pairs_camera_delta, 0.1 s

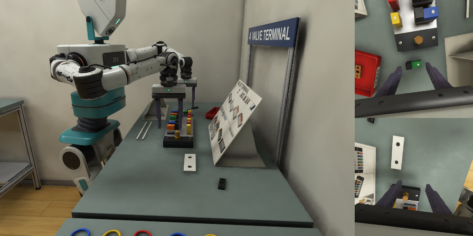R -30 30 941, 1 95 32, -100 -1 7, 72. L 54 -81 1427, 1 95 32, -100 -1 7, 72. Base. Camera 454, -1 -95 -32

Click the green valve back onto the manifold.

R: position x=+0 y=+0 z=+0 rotation rx=-0.1 ry=+0.0 rz=+0.1 | L: position x=+0 y=+21 z=+8 | base forward=+0 left=+0 turn_left=+0.0
